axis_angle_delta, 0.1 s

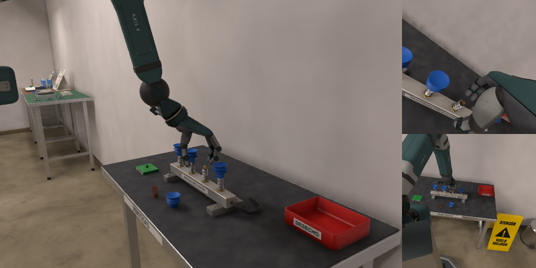R 505 -291 116, 0 0 -100, 82 -57 0, 51, tips 15 14 124, 21 79 125, 4 80 125. Base. Camera -180 -852 415, 76 61 -24, 62 -79 -4

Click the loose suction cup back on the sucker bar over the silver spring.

position: -4.2 1.5 -0.3; rotation: 0.00 0.00 -1.00 1.5; gripper: 5.1; thumb: 0.0 0.0 0.0; middle: 0.0 0.0 0.0
